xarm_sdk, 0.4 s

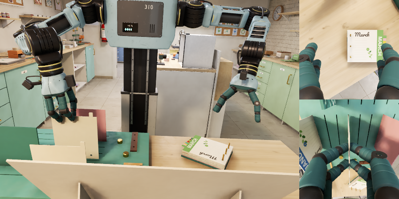R 501 -196 178, -4 17 -98, -100 0 4, 0, tips 18 -6 130, 19 6 130, -19 6 130, -19 -6 130. L 427 347 180, 36 -23 -91, -54 -84 0, 112, tips 18 66 131, 19 -66 131, -19 -66 131, -19 66 131. Base. Camera 1062 40 441, -94 2 -33, 0 100 4
right.set_servo_cartesian([501.1, -196.5, 177.7, 177.7, 9.8, -90.5])
right.set_gripper_position(0)
right.move_thumb(18.5, -5.6, 129.9)
right.move_index(18.6, 5.9, 130.3)
right.move_middle(-18.6, 5.9, 130.2)
right.move_ring(-18.6, -5.6, 130.1)
left.set_servo_cartesian([426.5, 347.5, 180.0, -180.0, -25.0, -32.9])
left.set_gripper_position(850)
left.move_thumb(18.4, 66.3, 131.4)
left.move_index(18.6, -65.7, 131.1)
left.move_middle(-18.6, -65.9, 131.0)
left.move_ring(-18.6, 66.3, 130.9)
base.move(0.0, 0.0, 0.0)

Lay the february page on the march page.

right.set_servo_cartesian([505.0, -197.8, 284.6, 177.5, 9.8, -90.5])
right.move_thumb(18.5, 15.9, 116.9)
right.move_index(18.6, -25.9, 107.4)
right.move_middle(-18.6, -25.8, 107.2)
right.move_ring(-18.6, 24.1, 108.4)
left.set_servo_cartesian([426.4, 347.7, 180.0, -180.0, -25.0, -32.9])
left.move_thumb(18.4, 65.9, 131.6)
left.move_index(18.6, -66.1, 131.0)
left.move_middle(-18.6, -65.8, 130.6)
left.move_ring(-18.6, 65.9, 130.8)
base.move(0.1, -0.2, 0.0)
